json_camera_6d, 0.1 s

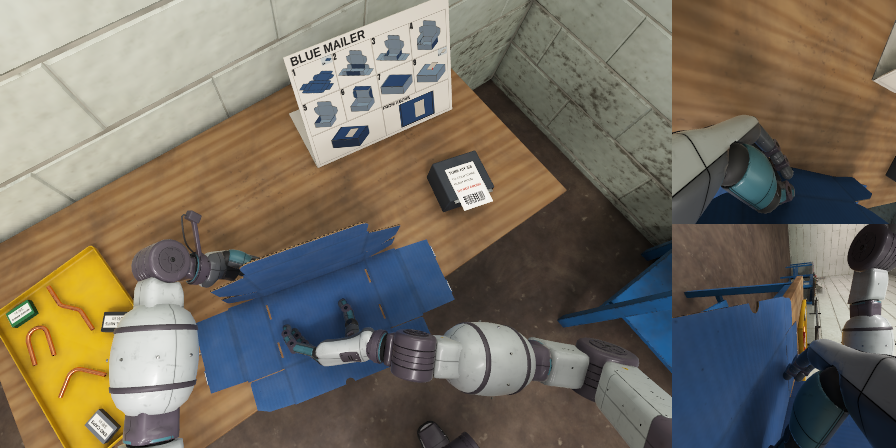R -41 222 937, -43 -44 79, -87 45 -22, 113, tips 21 -9 152, 29 119 156, 6 130 155. L -129 105 909, 97 18 15, 17 -9 -98, 4, tips 22 -46 153, 30 -70 154, 6 -71 155. Base. Camera 978, 0 -33 -94
{"right": {"position": [-0.041, 0.222, 0.937], "rotation": [0.260, 0.774, 0.578, -0.865, 0.452, -0.217], "gripper": 0.113, "thumb": [0.021, -0.009, 0.152], "index": [0.029, 0.119, 0.156], "middle": [0.006, 0.130, 0.155]}, "left": {"position": [-0.129, 0.105, 0.909], "rotation": [0.167, -0.979, 0.120, 0.174, -0.091, -0.981], "gripper": 0.004, "thumb": [0.022, -0.046, 0.153], "index": [0.030, -0.070, 0.154], "middle": [0.006, -0.071, 0.155]}, "base": [0.000, 0.000, 0.000]}

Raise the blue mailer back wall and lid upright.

{"right": {"position": [-0.041, 0.223, 0.944], "rotation": [0.265, 0.776, 0.572, -0.865, 0.454, -0.215], "gripper": 0.113, "thumb": [0.026, -0.009, 0.152], "index": [0.031, 0.118, 0.156], "middle": [0.006, 0.130, 0.155]}, "left": {"position": [-0.141, 0.105, 0.913], "rotation": [0.103, -0.981, 0.163, 0.161, -0.145, -0.976], "gripper": 0.004, "thumb": [0.022, -0.046, 0.153], "index": [0.030, -0.071, 0.155], "middle": [0.006, -0.070, 0.154]}, "base": [0.000, 0.000, 0.000]}
